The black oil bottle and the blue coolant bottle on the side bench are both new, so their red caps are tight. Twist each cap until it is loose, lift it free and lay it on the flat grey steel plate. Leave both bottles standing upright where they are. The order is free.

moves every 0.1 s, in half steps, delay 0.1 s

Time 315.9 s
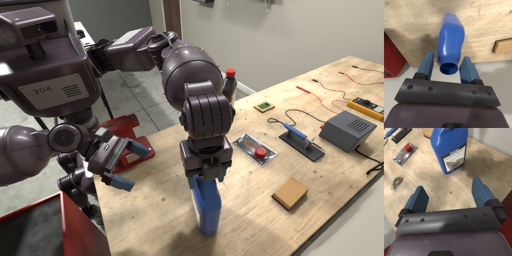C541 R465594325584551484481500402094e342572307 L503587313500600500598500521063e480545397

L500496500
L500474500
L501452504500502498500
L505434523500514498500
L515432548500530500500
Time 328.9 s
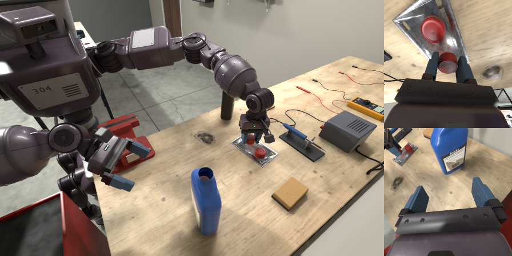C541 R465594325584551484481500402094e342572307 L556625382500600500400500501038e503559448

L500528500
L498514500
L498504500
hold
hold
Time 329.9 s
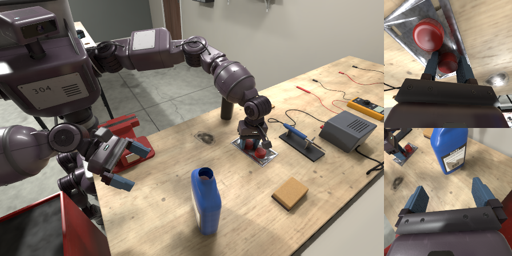C541 R465594325584551484481500402094e342572307 L555632382501600500400501501048e503562447

hold
L500496500
L500478500
L500456500
L499432502
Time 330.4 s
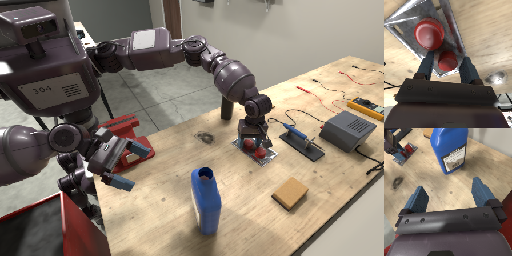C541 R465594325584551484481500402094e342572307 L555629382501600500400501501056e503562448

L496420507500500500538
L488416509
L480420511
L476428510
L478434509e495466524
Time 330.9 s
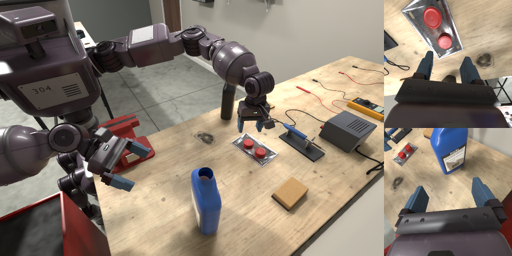C541 R465594325584551484481500402094e342572307 L553612384501600500400501501059e502553454

L481448508
L487462505
L492480502
hold
hold
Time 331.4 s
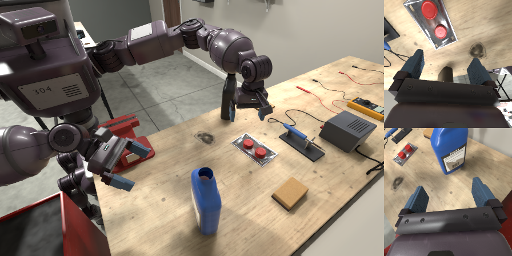C541 R465594325584551484481500402094e342572307 L548599386501600500400501501094e502548458

hold
hold
L500500502
hold
hold
hold
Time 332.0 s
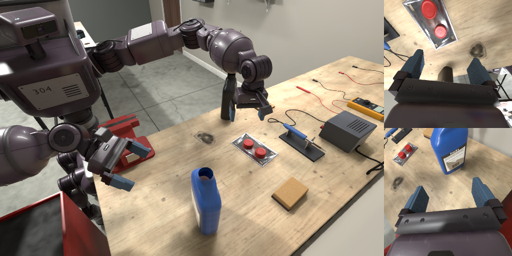C541 R465594325584551484481500402094e342572307 L549599386501600500400501501094e501548459

hold
hold
hold
hold
hold
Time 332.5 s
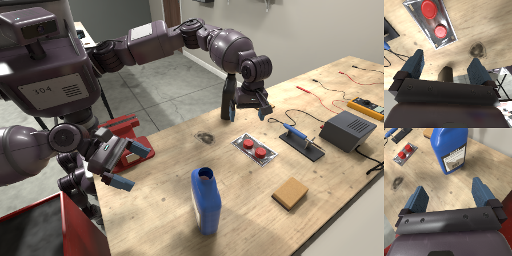C541 R465594325584551484481500402094e342572307 L549600386501600500400501501094e502548459

done
